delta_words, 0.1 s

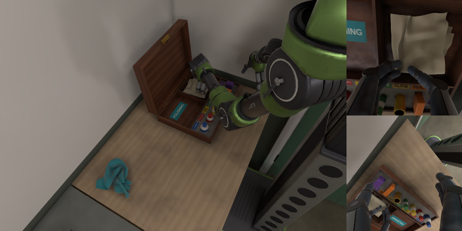R 348 825 839, 0 100 0, 35 0 -94, 126, tips 0 -75 145, 12 74 146, -12 74 146. L 127 927 889, 0 100 0, 49 0 87, 13, tips 0 16 146, 12 -14 146, -12 -14 147. Base. Camera 983, -3 79 61, 100 3 0

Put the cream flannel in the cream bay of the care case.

R right 0t500501500i500500500m500500500 L down 7 away 1 tipaway 0 open 1t500500500i500500500m500500500 B500500500
